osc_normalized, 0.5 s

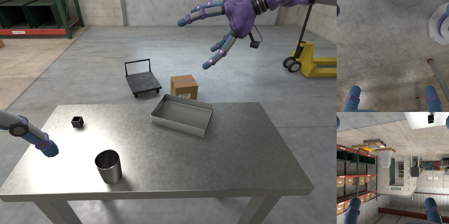R 673 -688 351, 80 17 -58, 25 78 58, 195, tips 0 -110 179, 109 0 179, 0 109 179, -109 0 179. L 736 -22 330, 0 0 -100, -46 -89 0, 195, tips 0 110 179, 110 0 179, 0 -110 179, -110 0 179. Camera 412 -44 576, 40 -66 -64, -85 -52 0

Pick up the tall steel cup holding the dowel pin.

[0.063, 0.061, 0.004, 0.092, -0.106, 0.014, -1.00, 0.000, 0.000, 0.000, 0.000, 0.000, 0.000, 0.000, 0.000, 0.000, 0.000, 0.000, 0.000, 0.000, 0.000, 0.000, 0.000, 0.000, 0.000, -1.00, 0.000, 0.000, 0.000, 0.000, 0.000, 0.000, 0.000, 0.000, 0.000, 0.000, 0.000, 0.000]
